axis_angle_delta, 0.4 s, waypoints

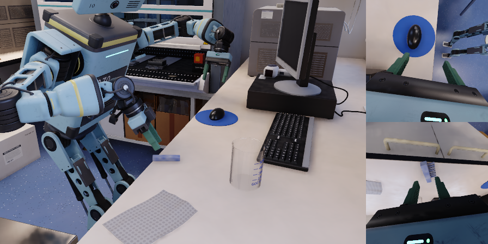R 461 -293 64, 47 18 -86, -36 93 0, 40. L 499 252 145, -6 -50 -87, -99 11 0, 85. Camera 848 -1095 514, -32 86 -39, 94 35 1

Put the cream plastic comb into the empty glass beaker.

right position: 0.0 0.1 -2.4; rotation: 0.35 -0.94 -0.01 11.3
left position: 0.0 0.0 0.0; rotation: 0.20 0.98 0.02 0.1
